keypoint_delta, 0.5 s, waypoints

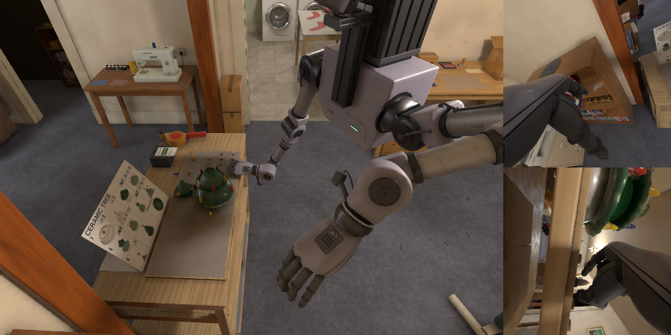R -154 1096 1188, -64 28 72, -76 -40 -51, 15, tips 15 26 125, 22 67 126, 5 43 72, -11 40 64, -27 38 58. L 93 530 276, 0 100 0, 89 0 45, 96, tips 15 12 123, 26 -105 124, 5 -106 125, -16 -106 122, -40 -102 103. Base. Camera 1996, -2 68 73, 100 4 0

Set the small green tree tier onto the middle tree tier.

R500491500503501503496498498t500499500i500501500m500500502r500500501l500500501 L500500500 B500500500
